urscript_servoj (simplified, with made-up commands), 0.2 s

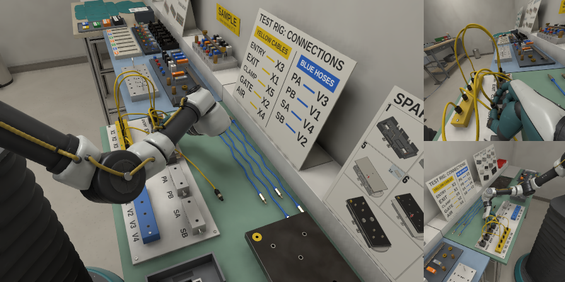R joints 18 33 76 87 -86 -20, 435 -274 908, -37 63 -69, 87 50 -1, 2, tips 17 35 106, 21 58 108, 7 46 62, -10 44 56, -22 42 50. Torso joints 446. Base. Camera -165 -668 1480, 72 27 -64, 35 -94 0
servoj([0.3059, 0.5761, 1.3186, 1.5170, -1.5078, -0.3566])
rq_move(250)
set_thumb([0.017, 0.035, 0.106])
set_index([0.021, 0.058, 0.108])
set_middle([0.007, 0.046, 0.062])
set_ring([-0.010, 0.044, 0.056])
set_little([-0.022, 0.042, 0.050])
set_torso([0.446])
set_base([0.000, 0.000, 0.0000])

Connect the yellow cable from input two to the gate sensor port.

servoj([0.3183, 0.5647, 1.2892, 1.5070, -1.5175, -0.3794])
rq_move(255)
set_thumb([0.019, 0.045, 0.101])
set_index([0.021, 0.048, 0.102])
set_middle([0.007, 0.045, 0.062])
set_ring([-0.010, 0.044, 0.055])
